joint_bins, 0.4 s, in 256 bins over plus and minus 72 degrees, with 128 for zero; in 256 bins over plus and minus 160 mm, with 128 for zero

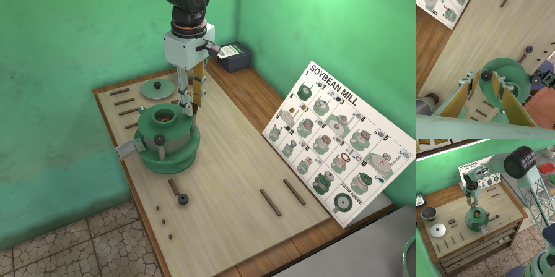R joints -19 39 103 0 38 82, 762 251 194, 0 0 -100, -89 -46 0, 40. Torso joints 230. Base. Camera 463 -462 835, 31 62 -72, 90 -44 0

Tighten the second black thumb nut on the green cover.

128 128 128 129 128 65 58 128 128 128 128
